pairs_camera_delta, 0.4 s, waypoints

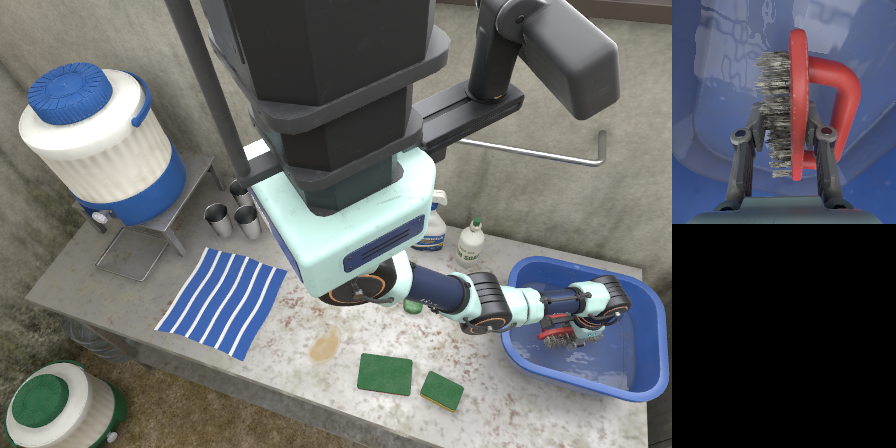R 589 287 1116, 8 57 81, -13 -80 58, 35. Base. Camera 1206, -9 -57 -81

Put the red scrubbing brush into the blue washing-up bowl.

position x=+0 y=+0 z=+0 rotation rx=+0.2 ry=+0.7 rz=-0.4 grip=-35 | base forward=+0 left=+0 turn_left=+0.0
